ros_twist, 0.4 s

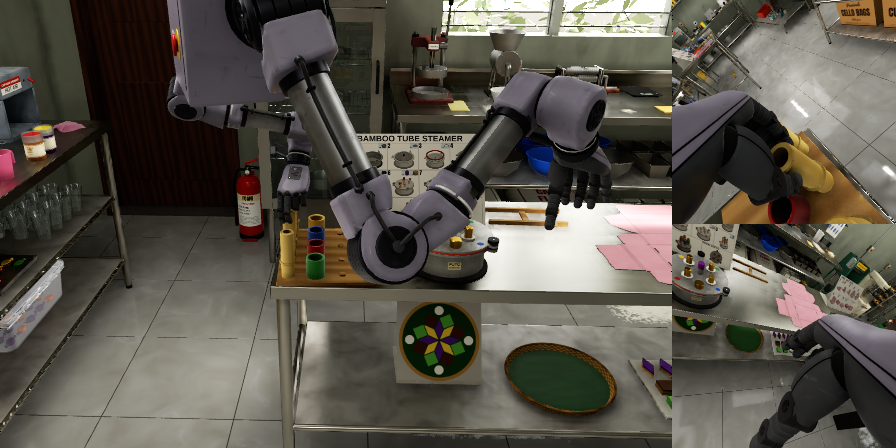R 481 -310 413, 0 0 -100, 82 57 0, 96, tips 15 -12 123, 26 105 124, 5 106 125, -16 106 122, -40 102 103. L 185 383 148, 0 0 -100, 50 87 0, 29, tips 15 -24 124, 22 -68 125, 5 -67 125, -11 -40 59, -27 -38 54. Base. Camera -158 -1032 806, 29 86 -43, 95 -32 0

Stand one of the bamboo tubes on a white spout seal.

right_twist: {linear: {x: 0.000, y: 0.000, z: 0.000}, angular: {x: 0.00, y: 0.00, z: 0.00}}
right_gripper: {position: 0.096}
right_thumb: {thumb_x: 0.000, thumb_y: 0.000, thumb_z: 0.000}
right_index: {index_x: 0.000, index_y: 0.000, index_z: 0.000}
right_middle: {middle_x: 0.000, middle_y: 0.000, middle_z: 0.000}
right_ring: {ring_x: 0.000, ring_y: 0.000, ring_z: 0.000}
right_little: {little_x: 0.000, little_y: 0.000, little_z: 0.000}
left_twist: {linear: {x: 0.121, y: -0.051, z: 0.109}, angular: {x: 0.00, y: 0.00, z: 0.27}}
left_gripper: {position: 0.014}
left_thumb: {thumb_x: -0.001, thumb_y: 0.011, thumb_z: 0.003}
left_index: {index_x: 0.002, index_y: -0.003, index_z: 0.001}
left_middle: {middle_x: 0.000, middle_y: -0.006, middle_z: 0.005}
left_ring: {ring_x: 0.000, ring_y: -0.003, ring_z: -0.004}
left_little: {little_x: 0.000, little_y: -0.003, little_z: -0.006}
cmd_vel: {linear: {x: 0.000, y: 0.000}, angular: {z: 0.000}}
